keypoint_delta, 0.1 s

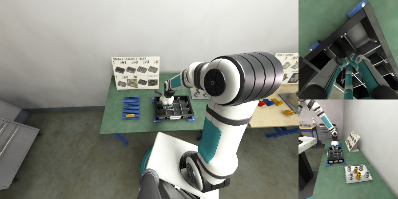R 129 724 397, -2 100 -1, 100 2 4, 2, tips 0 -2 145, 10 -2 148, 7 11 146, -6 11 146, -10 -2 149. Base. Camera 799, 0 85 53, 100 0 0

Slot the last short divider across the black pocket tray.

R500514500486500500516500501t500522483i469509474m488476482r511474481l533509472
